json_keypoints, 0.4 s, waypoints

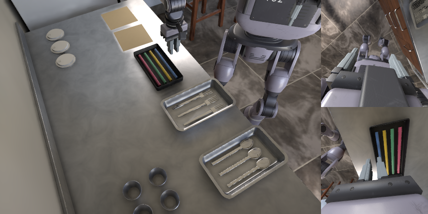R 341 -387 107, 1 -1 -100, 71 -70 2, 18. L 305 53 288, 0 0 -100, 0 -100 0, 94. Camera 1050 -196 764, -52 -20 -83, -30 95 -4
{"right": {"points": [339.3, -385.8, 226.7, 327.5, -373.7, 106.4, 354.4, -400.5, 107.0]}, "left": {"points": [305.2, 53.6, 408.3, 305.1, -3.5, 288.3, 305.0, 110.5, 288.2]}}

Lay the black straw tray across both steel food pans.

{"right": {"points": [320.6, -408.9, 165.5, 308.9, -396.6, 45.2, 335.9, -423.4, 45.9]}, "left": {"points": [304.9, 53.6, 408.4, 304.8, -3.5, 288.4, 304.8, 110.5, 288.4]}}
